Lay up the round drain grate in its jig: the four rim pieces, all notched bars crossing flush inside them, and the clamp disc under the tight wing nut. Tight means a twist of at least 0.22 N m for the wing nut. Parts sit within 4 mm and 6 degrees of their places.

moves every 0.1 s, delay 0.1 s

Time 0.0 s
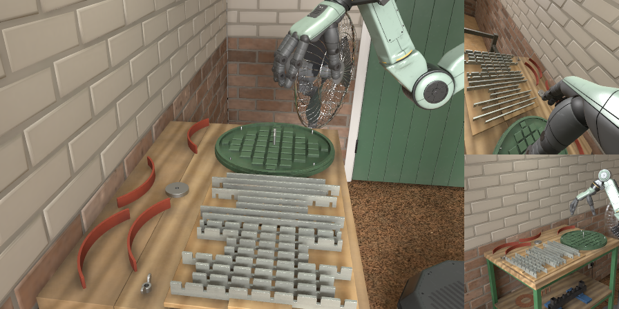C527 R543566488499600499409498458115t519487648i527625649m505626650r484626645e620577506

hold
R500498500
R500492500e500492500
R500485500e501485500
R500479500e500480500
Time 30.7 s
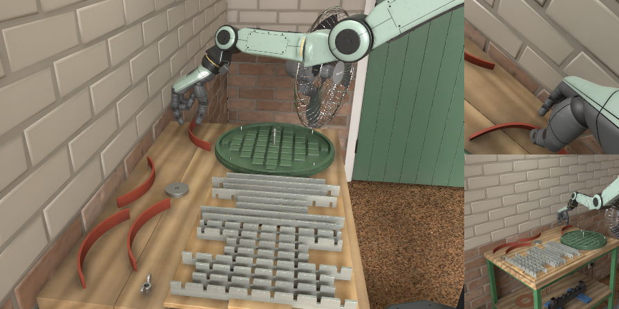C527 R466613544498600501400498505019t519530649i520582650m508552589r486548579e569547502

R502497500t500496500i499504500
R501498500499499499500
hold
R500500500500500500500i500501500
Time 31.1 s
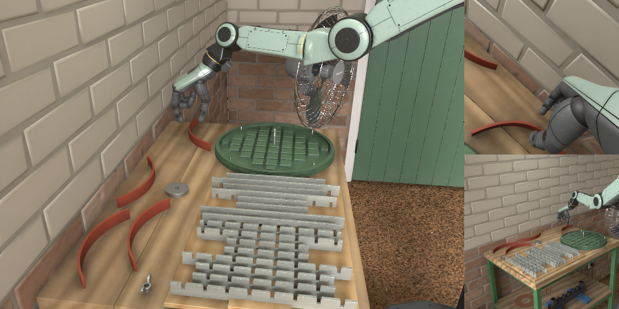C527 R467612544499600500400499502024t519526649i519586650m508552589r486548579e569546503

hold
hold
hold
Rt500496501i500506501m500500505
Rt500484502i502516502m499506526
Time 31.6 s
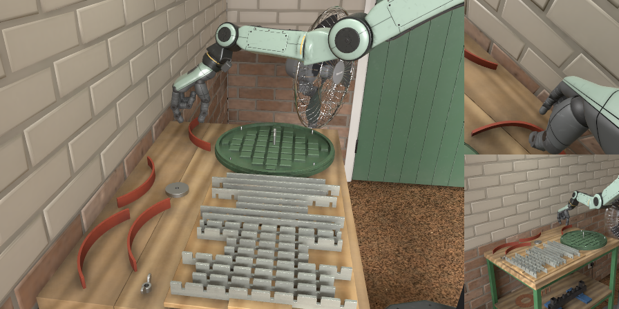C527 R467612544499600500400499502025t519526649i520587650m508552590r486548579e569546503

Rt500473501i505526501m497533551
Rt501472499i507530498m497556551
Rt501477497i507520497m501563529
Rt500488497i506510497m504536506
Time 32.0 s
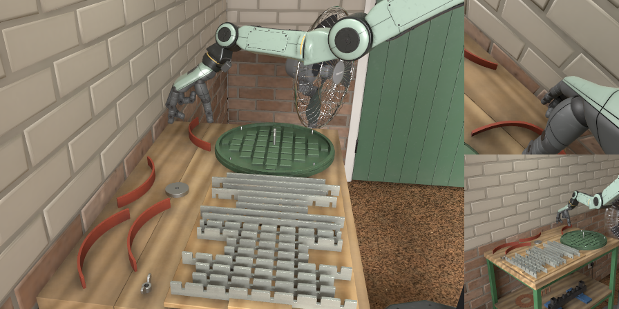C527 R467612544499600500400499502094t520495650i526620651m505596648r486548579e569546503

Rm503519499
hold
hold
hold
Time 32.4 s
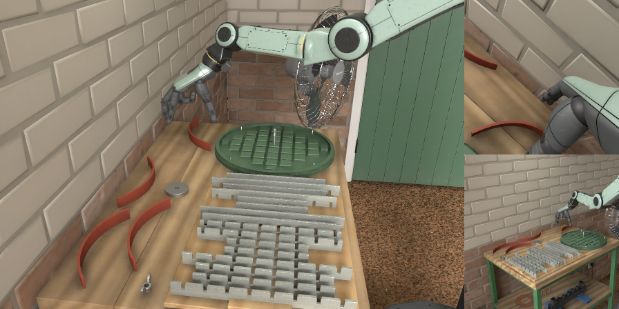C527 R467612544499600500400499502115t519487647i530620651m508626650r486548579e569546503

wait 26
R500499500e500504500
Re501508500
Re501512499
Re501515499
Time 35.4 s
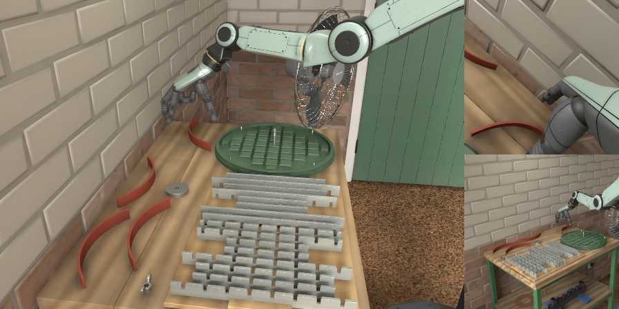C527 R467612544499600500400499502115t519487647i530620651m508626650r486548579e569548503

Re500517500
Re500518500
Re499518500
Re499518501
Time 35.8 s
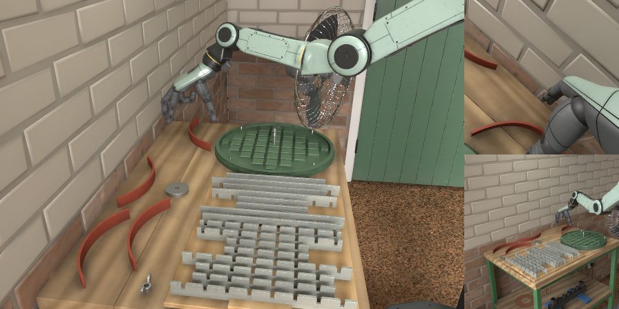C527 R467612544498600500400498502115t519487647i530620651m508626650r486548579e570556502

Re499516501
Re499514501
Re499511501
Re499508501
